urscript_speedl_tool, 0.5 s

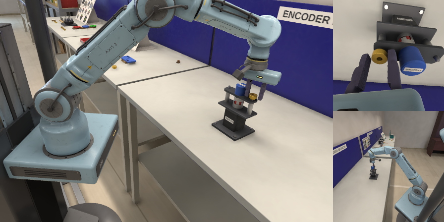R 288 328 700, 0 100 -1, -80 0 60, 32. Base. Camera 497, 2 50 86, 100 -3 0

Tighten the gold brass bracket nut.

speedl(in_tool([0.025, -0.013, 0.000, 0.00, 0.00, -1.95]), a=5)
rq_move(140)
set_base([0.000, 0.000, 0.000])
